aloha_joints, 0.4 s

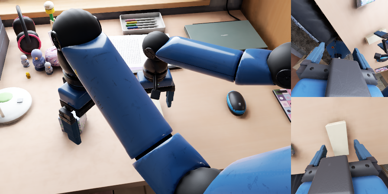R joints -6 19 66 -1 -84 50, 556 -195 826, 0 0 -100, -70 -71 0, 90. L joints -15 21 96 1 -116 15, 544 69 1016, 0 1 -100, 0 -100 -1, 94. Torso joints 790. Camera 232 330 1512, 38 -57 -73, -82 -58 2
[-0.259, 0.359, 1.683, 0.015, -2.022, 0.265, 1.00, -0.098, 0.324, 1.152, -0.024, -1.462, 0.881, 0.96, 0.790]

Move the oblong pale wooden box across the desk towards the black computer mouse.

[-0.259, 0.358, 1.684, 0.015, -2.022, 0.265, 1.00, -0.096, 0.366, 0.975, -0.024, -1.329, 0.882, 0.96, 0.790]
